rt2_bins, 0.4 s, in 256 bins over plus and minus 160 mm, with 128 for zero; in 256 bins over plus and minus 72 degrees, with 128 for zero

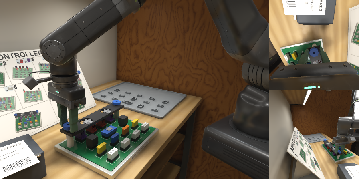R 397 461 92, 0 0 -100, 98 20 0, 39. Base. Camera -105 638 375, 73 -61 -32, -63 -78 4

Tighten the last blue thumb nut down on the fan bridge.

0 128 128 127 129 127 209 164 128 128 128
